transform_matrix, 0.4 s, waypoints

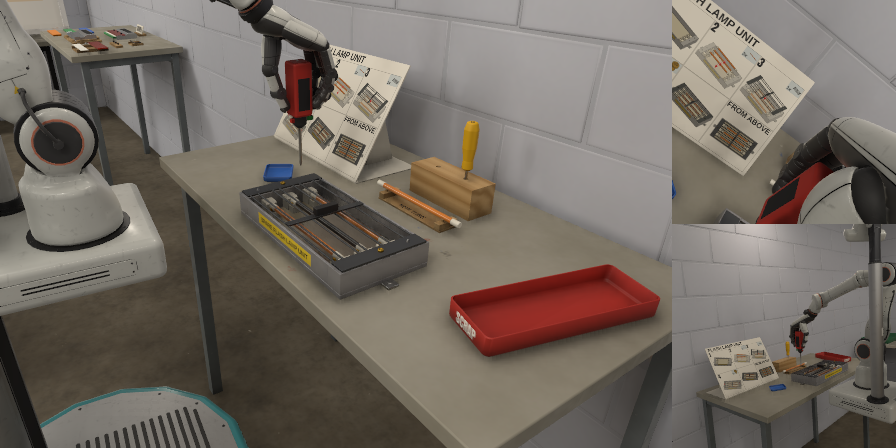R 504 37 225, 4 0 -100, 99 11 4, 36, tips 22 40 176, 30 96 178, 5 97 178, -18 91 173, -39 93 155. Base. Camera 78 -965 506, 41 79 -46, 89 -46 0
matrix: -0.113 0.993 0.044 0.504 0.994 0.113 0.001 0.037 -0.004 0.044 -0.999 0.225; gripper: 0.036; thumb: 0.022 0.040 0.176; index: 0.030 0.096 0.178; middle: 0.005 0.097 0.178; ring: -0.018 0.091 0.173; little: -0.039 0.093 0.155
base: 0.000 0.000 0.000

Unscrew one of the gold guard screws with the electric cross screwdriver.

matrix: -0.116 0.993 0.032 0.467 0.993 0.116 0.003 0.047 0.000 0.032 -0.999 0.219; gripper: 0.021; thumb: 0.025 0.071 0.166; index: 0.029 0.075 0.172; middle: 0.006 0.086 0.174
